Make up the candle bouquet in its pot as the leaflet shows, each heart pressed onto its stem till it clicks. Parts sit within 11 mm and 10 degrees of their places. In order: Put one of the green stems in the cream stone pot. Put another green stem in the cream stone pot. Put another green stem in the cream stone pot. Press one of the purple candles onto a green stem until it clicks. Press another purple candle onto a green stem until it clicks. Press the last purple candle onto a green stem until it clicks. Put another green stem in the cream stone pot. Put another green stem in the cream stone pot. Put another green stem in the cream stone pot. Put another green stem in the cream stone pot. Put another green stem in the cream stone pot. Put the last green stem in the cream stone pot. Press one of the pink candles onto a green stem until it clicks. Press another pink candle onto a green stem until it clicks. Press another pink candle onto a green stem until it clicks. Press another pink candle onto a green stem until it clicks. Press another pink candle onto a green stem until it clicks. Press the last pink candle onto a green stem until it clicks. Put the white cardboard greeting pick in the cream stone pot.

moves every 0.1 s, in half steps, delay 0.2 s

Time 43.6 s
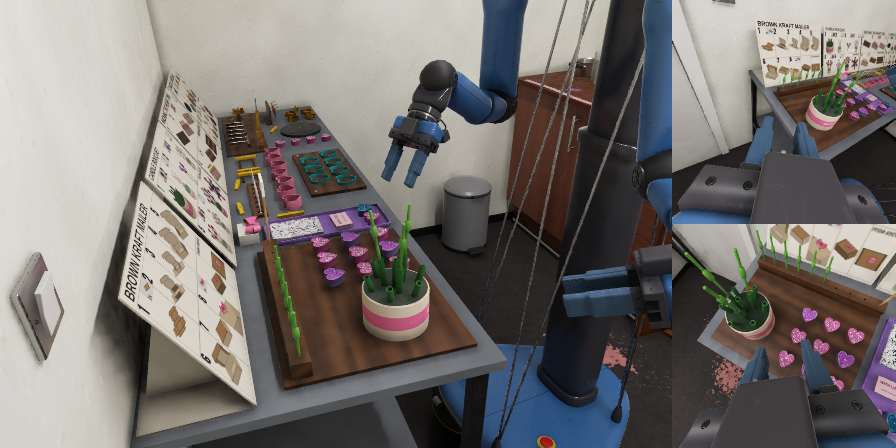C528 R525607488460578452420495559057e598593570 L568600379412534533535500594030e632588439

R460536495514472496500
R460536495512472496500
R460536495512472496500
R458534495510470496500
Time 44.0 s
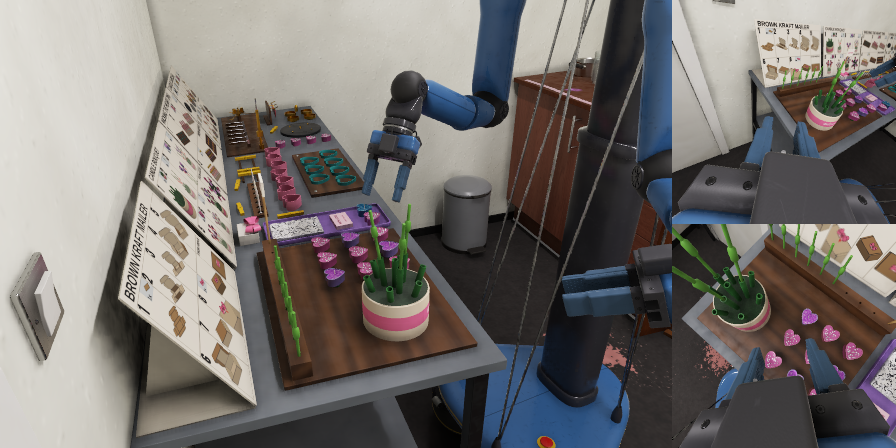C528 R516616487473584453409493540057e590592562 L568600379412534533535500594030e632588439

R460534495510470496500
R460534497508472496500
R460536497506470496500
R460536497506470496500
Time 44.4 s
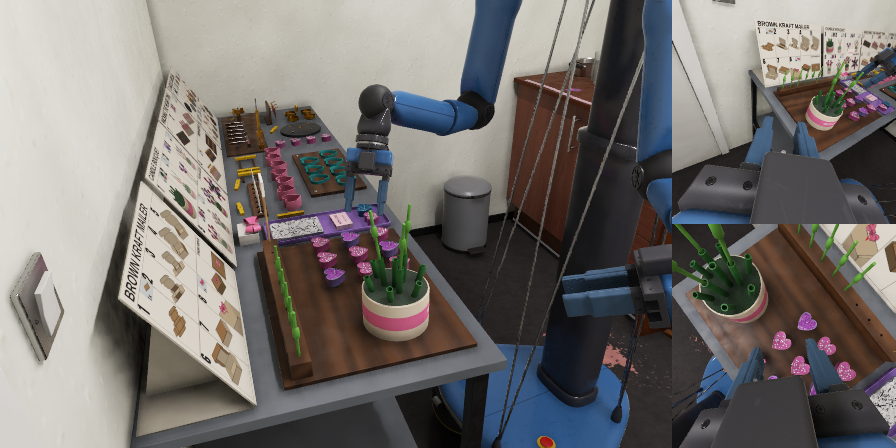C528 R506624485487588455402494518057e579590556 L568600379412534533535500594030e632588439

R460534495506470496500
R458534493504470496500
R458534493504470496500
R464540491502472496500
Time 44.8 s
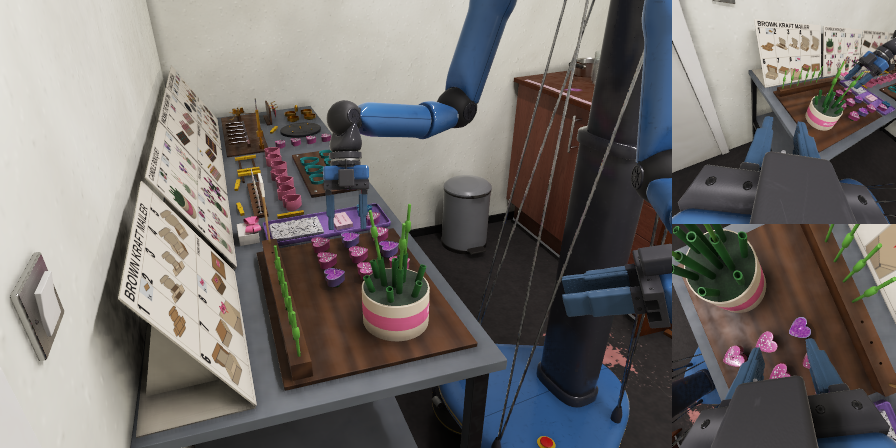C528 R497632484501590457400498494057e566586550 L568600379412534533535500594030e632588439

R472546489500476496500
R486546486500486498500
R497540484
R504530486
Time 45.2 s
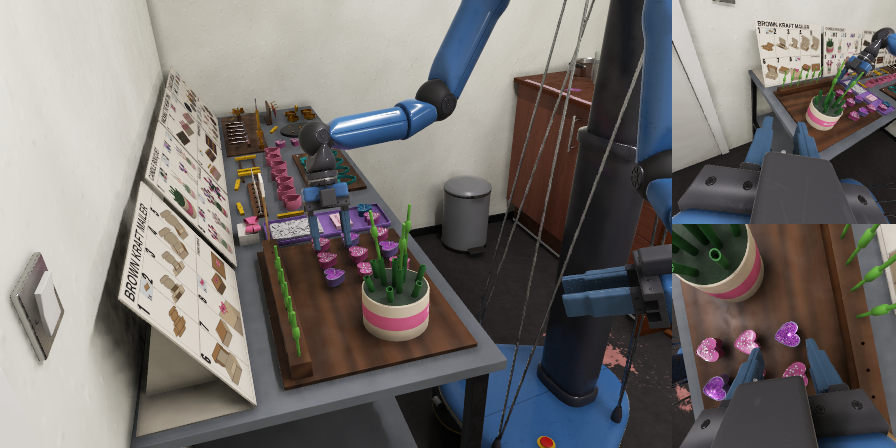C528 R491642482511590458403501476057e554579544 L568600379412534533535500594030e632588439

R504518490
R502508496
R500502500
hold
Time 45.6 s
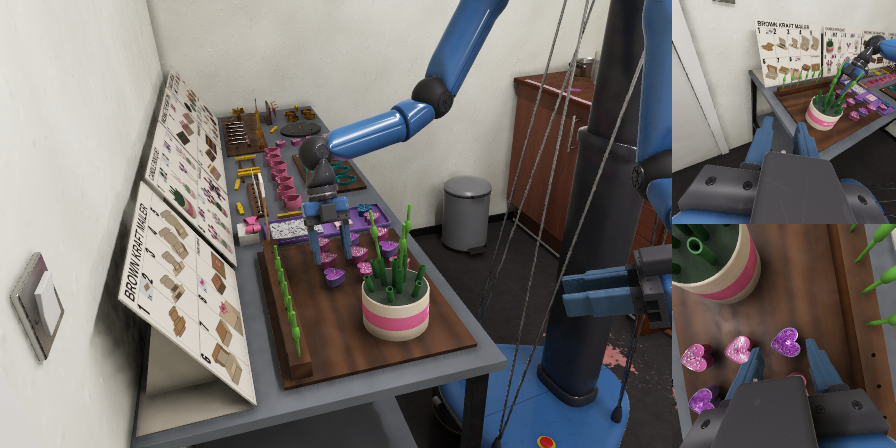C528 R491646479511590458403501476057e553578543 L568600379412534533535500594030e632588439

hold
R502506498
R502512496
R502520492
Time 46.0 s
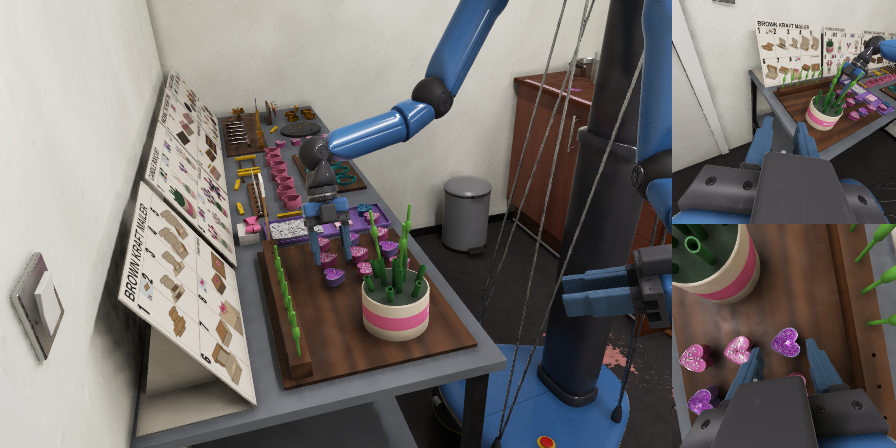C528 R491647479511590458403501476057e553578543 L568600379412534533535500594030e632588439

R502526490
R502528488
R502526488
R504520492
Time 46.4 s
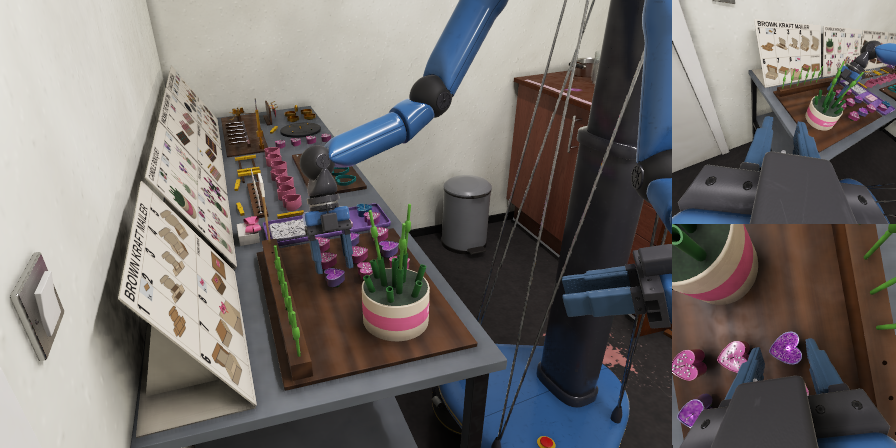C528 R492653477511590458403501476057e551576541 L568600379412534533535500594030e632588439

R502512494
hold
hold
hold
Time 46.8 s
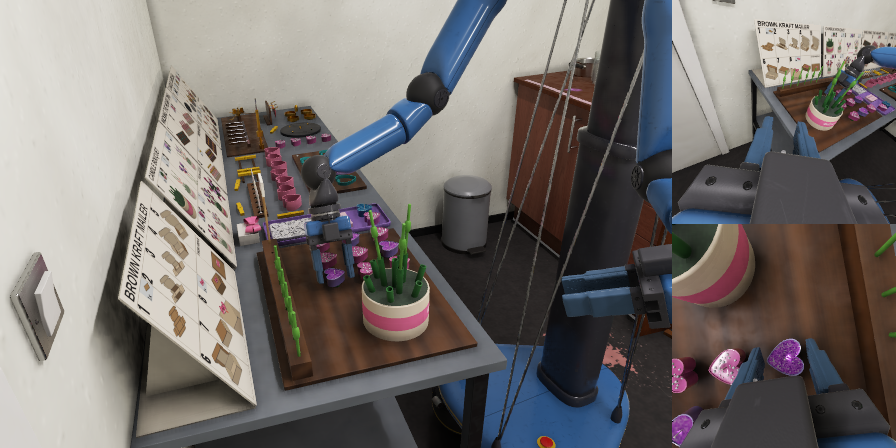C528 R492656475511590458403501476057e550575539 L568600379412534533535500594030e632588439

R500500502500500500460
R500500500500500500460
R500500500500500500460
hold
R502500500500500500460
R502500500500500500490
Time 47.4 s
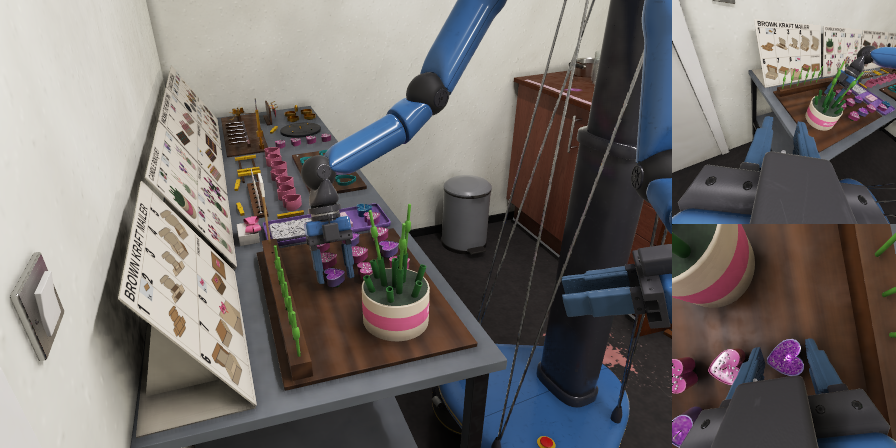C528 R492656476511590458403501476043e550575539 L568600379412534533535500594030e632588439

R500500500500500500490
R500500500500500500490
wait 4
R500492500
R500482500
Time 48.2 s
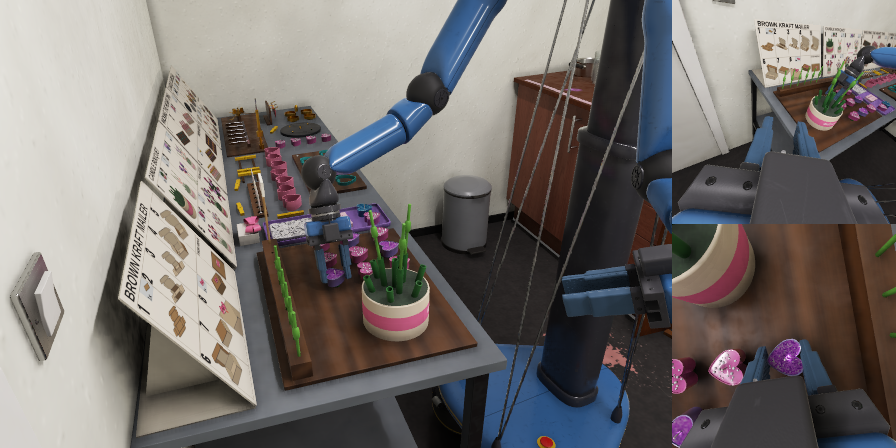C528 R492656475511590458403501476042e550575539 L568600379412534533535500594030e632588439

R500470502
R502458502
R508446500502506500500
R514438498502514500500
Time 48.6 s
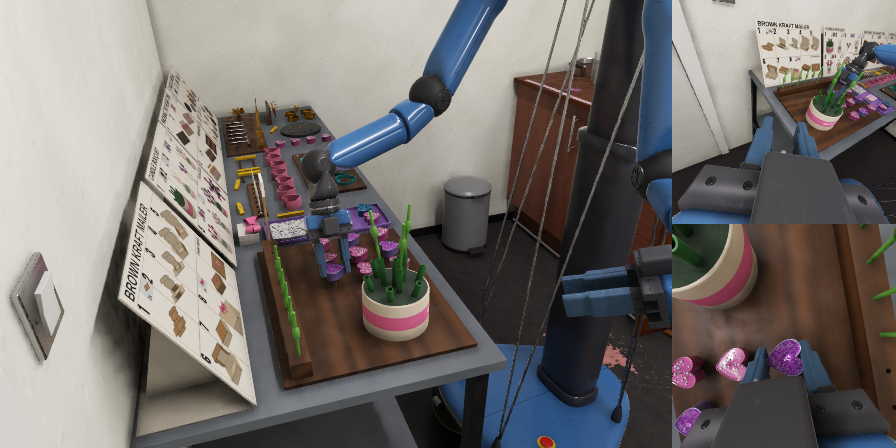C528 R492650476511590458403501477042e553577541 L568600379412534533535500594030e632588439

R522434495502520502500
R530434493502526502500
R532438493500530500500
R532438493500532500500
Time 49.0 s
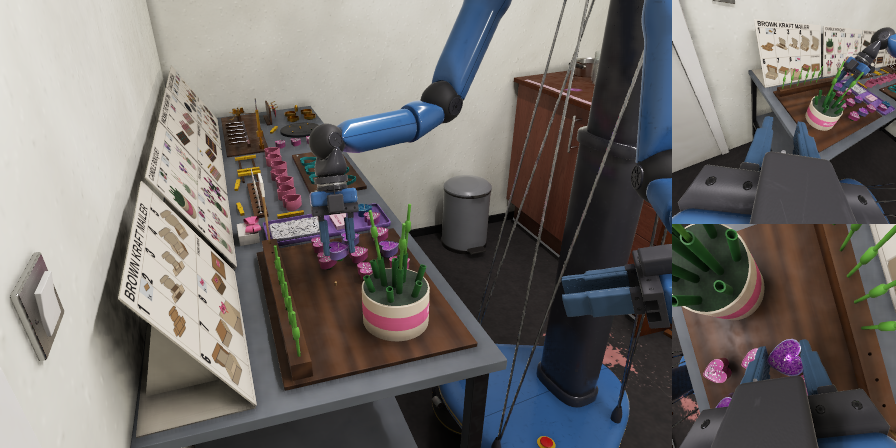C528 R496635475503591459400499492042e562583544 L568600379412534533535500594030e632588439

R532438495500530502500
R532438495500530502500
R530438495498530502500
R530438495496530502500
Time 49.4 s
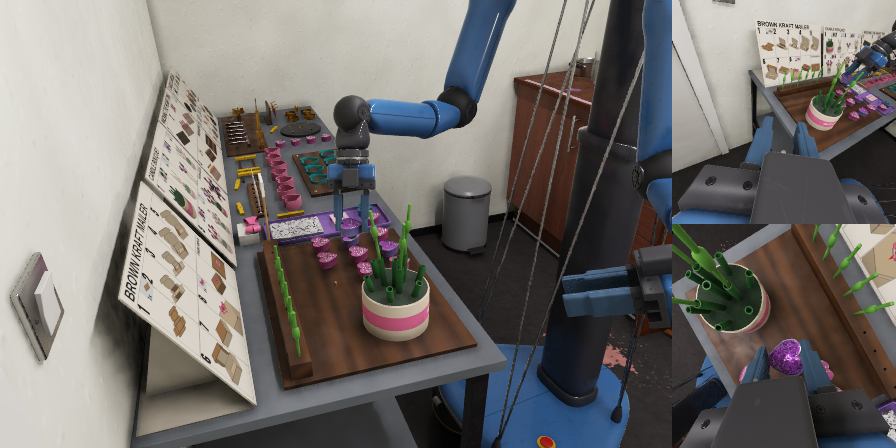C528 R504621474492591460401498516042e570586546 L568600379412534533535500594030e632588439

R532438493496530500500
R534438493496530500500
R532438493496530502500
R532438491494530502500
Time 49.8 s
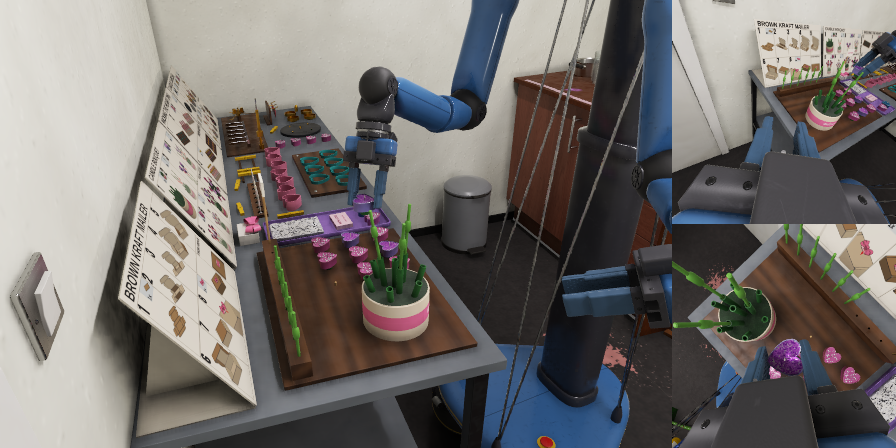C528 R511607473481590460408498538042e575588546 L568600379412534533535500594030e632588439

R533442483492528502500
R535448473492528502500
R539460459492526502500
R540472447494522502500
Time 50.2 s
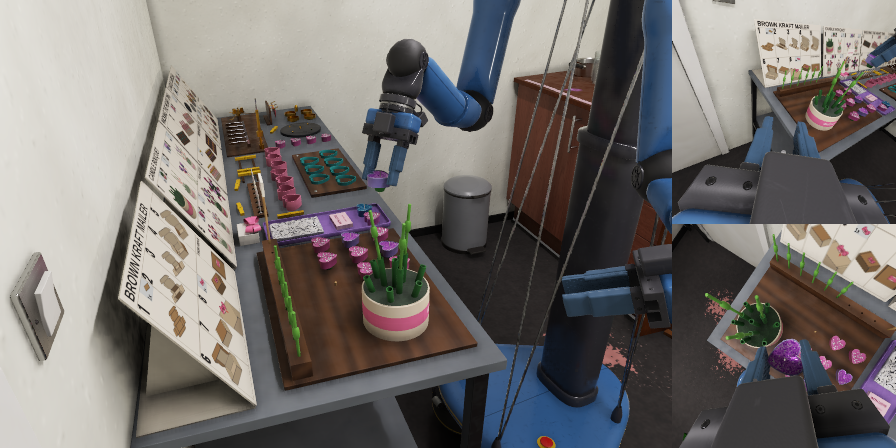C528 R518595469470587461419499559042e577588544 L568600379412534533535500594030e632588439

R538482443494518502500
R532492447494514500500
R525500457496510500500
R517508469496508500500
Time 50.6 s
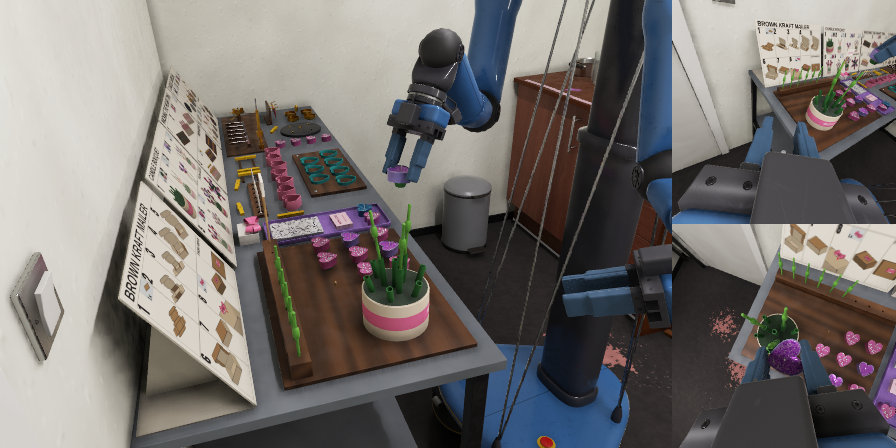C528 R526590457463585462429501570042e580586537 L568600379412534533535500594030e632588439

R507512484
R502512494
R500508500
hold
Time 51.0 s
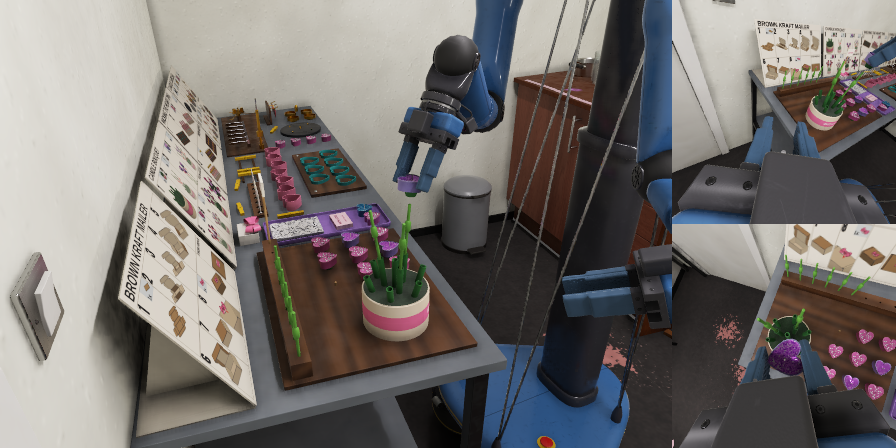C528 R528593452462584462431502573042e581586535 L568600379412534533535500594030e632588439

hold
hold
R500504500
R500508500
R498512500
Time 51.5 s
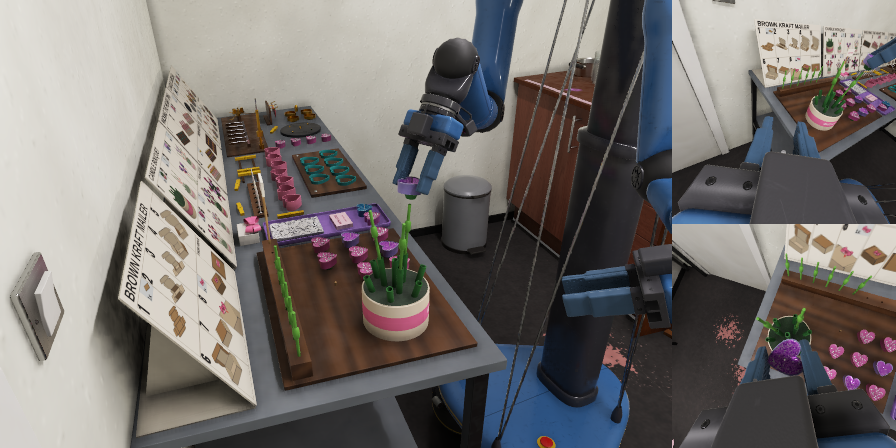C528 R528594452462584462431502572042e581586536 L568600379412534533535500594030e632588439

R498512500
R498512500
R498510500
R500508500
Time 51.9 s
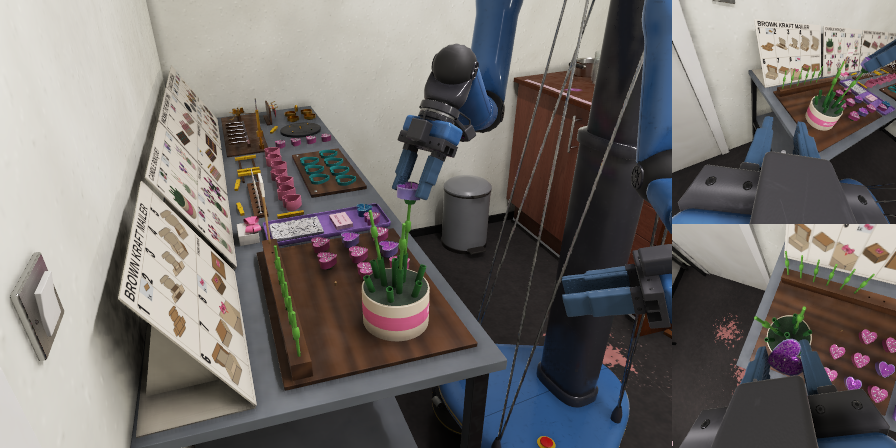C528 R528596452462584462431502572042e581586537 L568600379412534533535500594030e632588439

R500506500
R500508500
R500508500
hold
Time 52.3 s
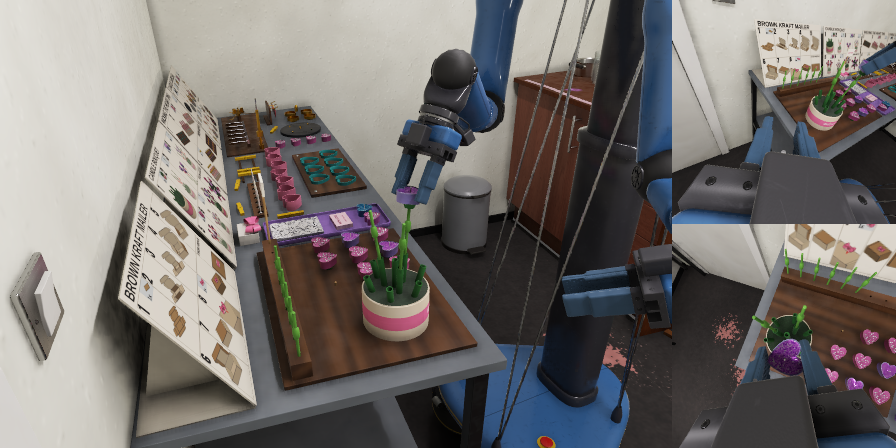C528 R528598452462584462431502572042e582587537 L568600379412534533535500594030e632588439

hold
R500502500
R498504500
R498506500
R500506500
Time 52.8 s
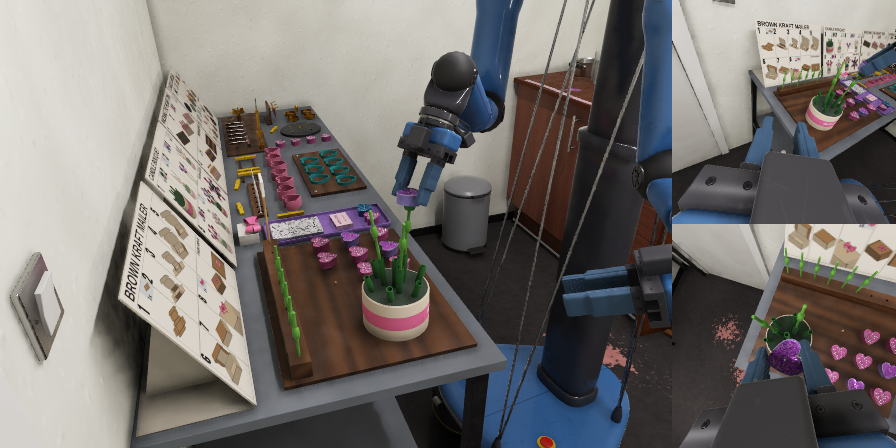C528 R528599452462584462431502572042e582587538 L568600379412534533535500594030e632588439

hold
hold
R500506498502500500500
hold
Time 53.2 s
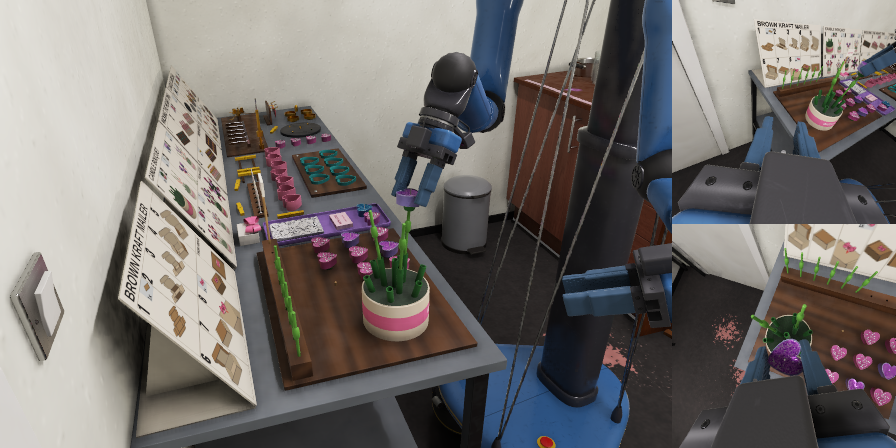C528 R528599452462584462431502572042e582587538 L568600379412534533535500594030e632588439

hold
R498508500
R498510500
hold
R498512498
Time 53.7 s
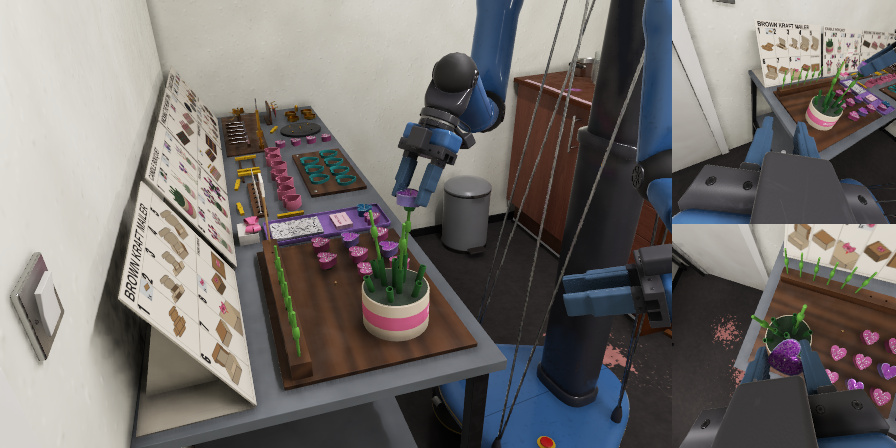C528 R528599452461584462431501572042e582587538 L569600379412533533535500594030e632588439

R498514498
R498516498
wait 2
R498512498
R498508500
R498502500
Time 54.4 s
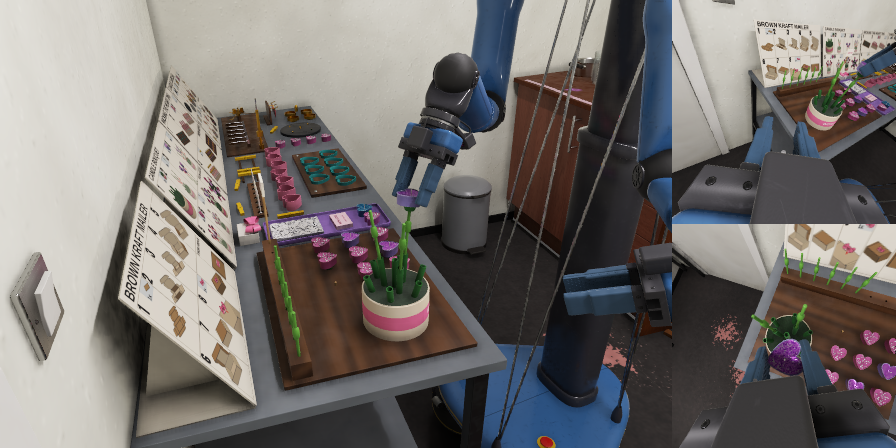C528 R528599452461584462431501572042e582587538 L569600380412533533535500594030e632588439

R498498500
R500494500
R500490500
hold
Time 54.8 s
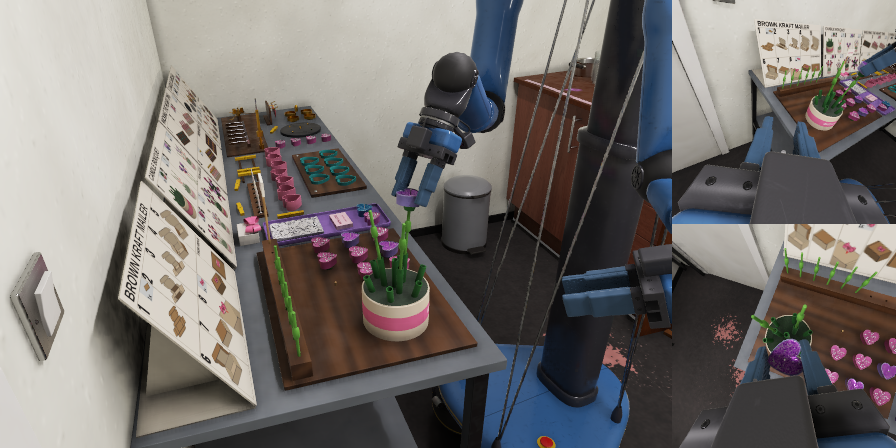C528 R528599452462584462431501572042e582587537 L568600379412534533535500594030e632588439

R502496502
hold
R500500500
hold
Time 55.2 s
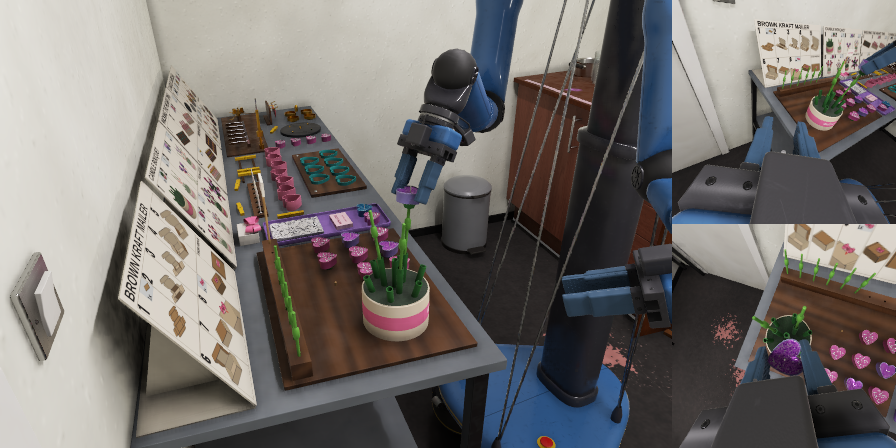C528 R528597452462584462431501572042e581586537 L568600379412534533535500594030e632588439

R500504500
R500508500
R500508500
R500506500
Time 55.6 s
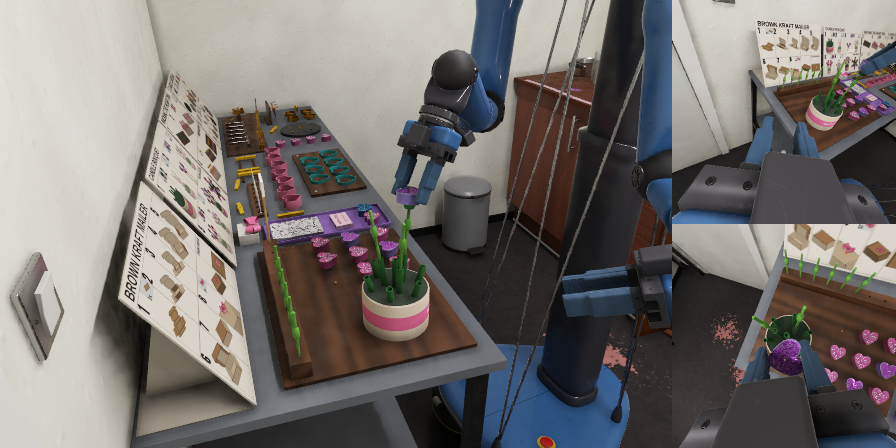C528 R528599452462584462431501572042e582587537 L568600379412534533535500594030e632588439

hold
R500504500
hold
hold
R500504500500500500515
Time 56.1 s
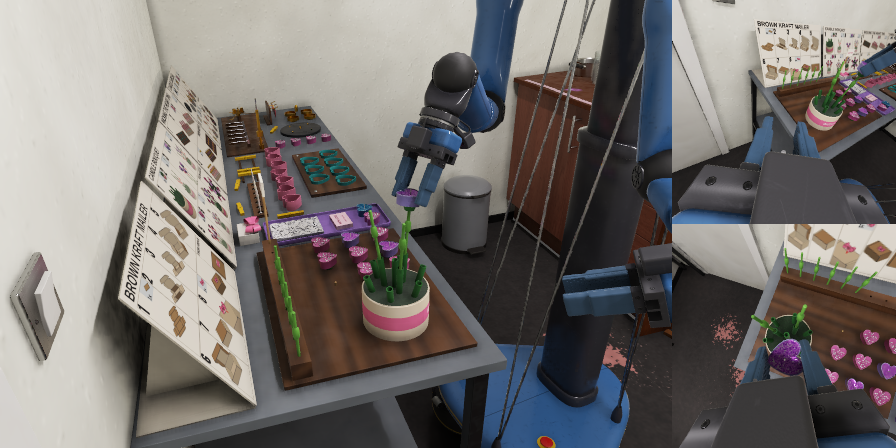C528 R528599452461584462431501572042e582587538 L568600379412534533535500594030e632588439

hold
hold
hold
hold
hold
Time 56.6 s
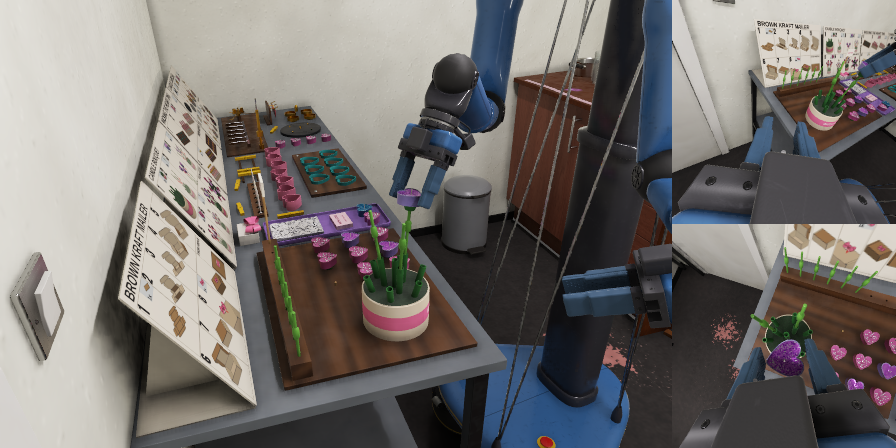C528 R528600452461584462431501572057e582587538 L568600379412534533535500594030e632588439

R502496502
R504492504
R506486508
R508478510
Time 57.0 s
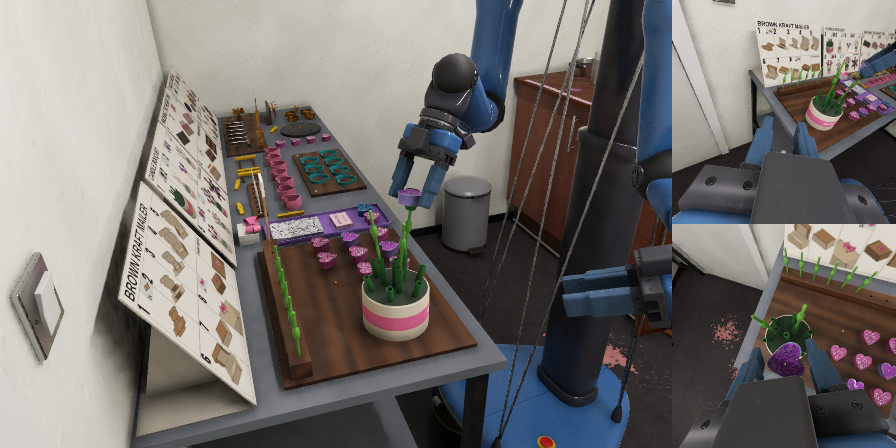C528 R528599452461584462431501572057e582587538 L568600379412534533535500594030e632588439

R512472512
R512470514
R510476512
R508482508
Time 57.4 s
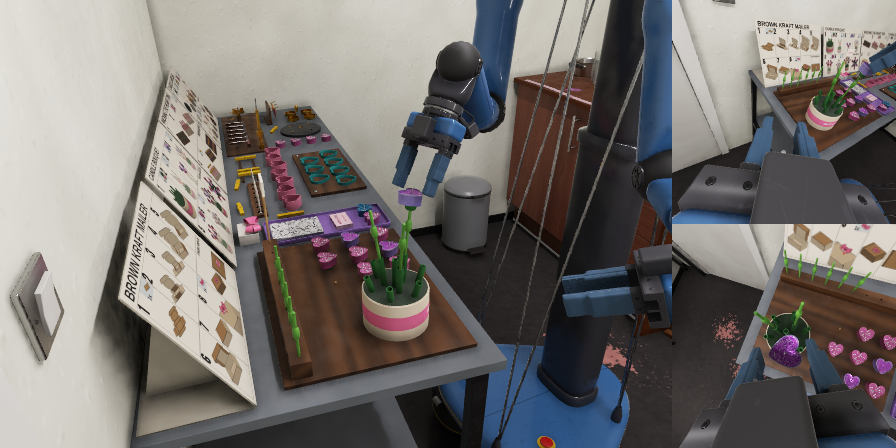C528 R530593455461584462431501572057e582587538 L568600379412534533535500594030e632588439

R506490504
hold
hold
hold
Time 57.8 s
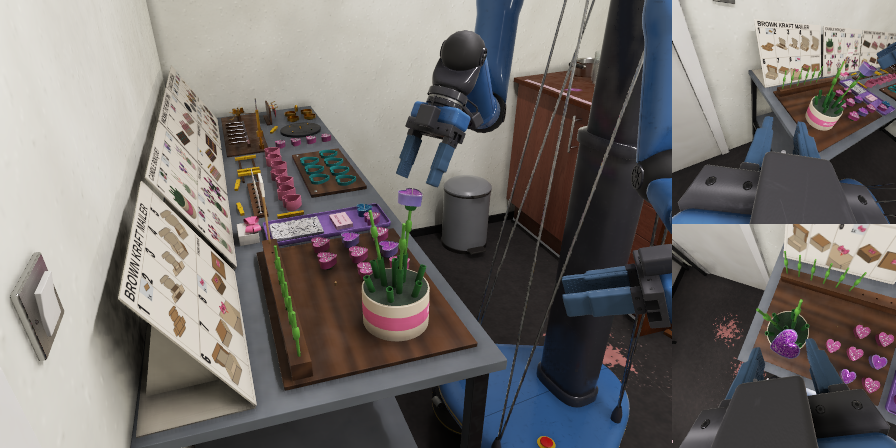C528 R532591456461584462431501572057e582587538 L568600379412534533535500594030e632588439

R500500506500502498500
R500498512498506496500
R499498520496512496500
R497498528496516494500
R497498536494520492500
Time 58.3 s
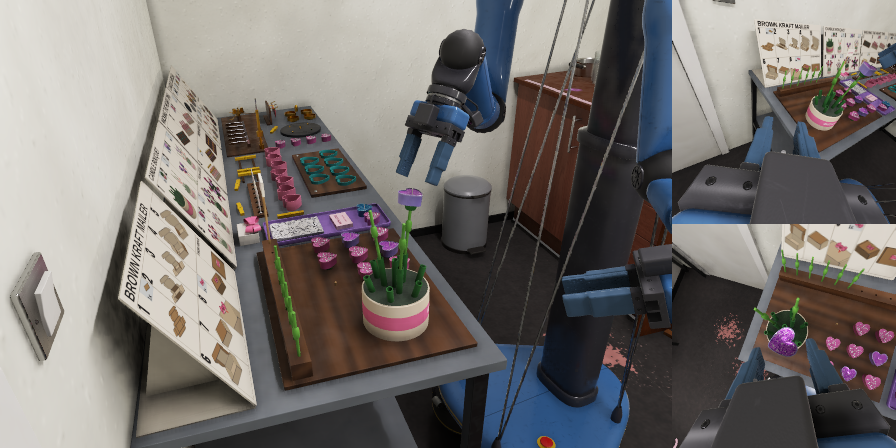C528 R532591458461584463435504576057e583587539 L568600379412534533535500594030e632588439

R495500542494524490500
R494502546494528490500
R494506546494528490500
R492510544496528490500
